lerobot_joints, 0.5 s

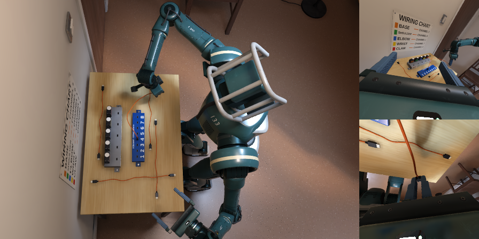R joints 95 48 -109 121 100 -91 -139, 309 -212 112, -32 -17 -93, 50 -87 -1, 12. L joints -11 26 63 131 -67 88 -30, 309 349 305, 71 -70 -12, -69 -72 10, 110. Torso joints 334. Base. Camera 422 465 1505, -14 -35 -93, -99 5 13
{"right_j1.pos": 95.2, "right_j2.pos": 48.2, "right_j3.pos": -108.8, "right_j4.pos": 121.0, "right_j5.pos": 99.9, "right_j6.pos": -90.9, "right_j7.pos": -138.9, "right_grip.pos": 11, "left_j1.pos": -11.2, "left_j2.pos": 25.5, "left_j3.pos": 63.2, "left_j4.pos": 130.8, "left_j5.pos": -66.9, "left_j6.pos": 88.1, "left_j7.pos": -30.1, "left_grip.pos": 100, "t1.pos": 333.7, "forward.pos": 0.0, "left.pos": 0.0, "turn_left.pos": 0.0}

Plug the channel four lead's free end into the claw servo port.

{"right_j1.pos": 94.5, "right_j2.pos": 51.3, "right_j3.pos": -105.7, "right_j4.pos": 125.6, "right_j5.pos": 75.9, "right_j6.pos": -73.1, "right_j7.pos": -119.6, "right_grip.pos": 0, "left_j1.pos": -11.4, "left_j2.pos": 25.2, "left_j3.pos": 63.1, "left_j4.pos": 130.8, "left_j5.pos": -67.0, "left_j6.pos": 88.1, "left_j7.pos": -30.5, "left_grip.pos": 100, "t1.pos": 335.9, "forward.pos": -0.1, "left.pos": -0.1, "turn_left.pos": 0.0}
